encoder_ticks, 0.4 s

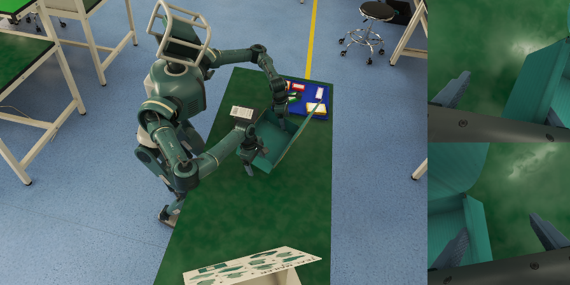R joints 99 47 -94 118 -102 81 -94, 462 -160 164, 34 4 -94, -22 -97 -11, 93. L joints 82 45 -80 107 68 -84 62, 520 175 135, 36 -2 -93, 1 -100 3, 86. Torso joints 332. Base. Camera 546 -976 1215, -21 62 -76, 93 35 3
3173,2587,978,3391,891,2970,974,93,2985,2556,1138,3261,2822,1089,2757,86,332,0,0,2048

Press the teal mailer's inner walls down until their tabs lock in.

3119,2567,933,3366,822,2942,953,92,2901,2575,1104,3260,2755,1184,2802,85,332,0,0,2048
